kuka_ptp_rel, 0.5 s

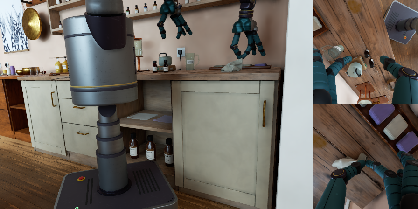R joints -9 74 8 48 -18 57 20, 910 87 1003, 7 22 -97, 100 -1 7, 0, tips 0 -15 233, 37 124 232, 0 11 234, -37 139 227. L joints -11 13 -28 121 -20 42 18, 518 379 1172, 1 0 -100, -94 -35 -1, 104, tips 0 68 232, 37 -160 210, 0 -65 234, -37 -164 207. Torso joints 242. Camera -14 -1203 992, 24 95 -20, 97 -25 -5

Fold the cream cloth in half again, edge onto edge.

R: PTP_REL {A1 0.14, A2 3.14, A3 -2.07, A4 -3.84, A5 -1.98, A6 -0.99, A7 -1.35}
R: GRIP(0.5)
L: GRIP(104.5)
